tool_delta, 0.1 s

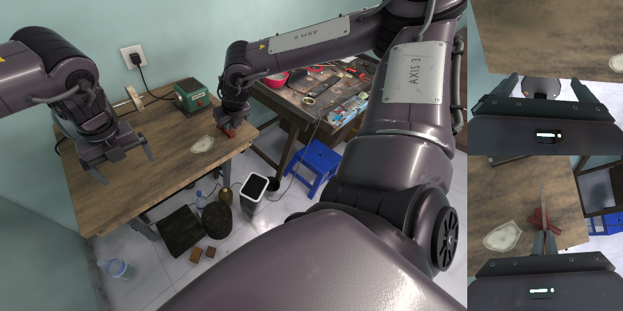R -17 448 508, -11 93 36, 89 -7 45, 5. L -279 398 285, 0 100 0, 78 0 62, 110. Camera 497, 0 77 64, 100 0 0

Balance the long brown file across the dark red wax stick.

R500500501500500500501 L500500500500500500500
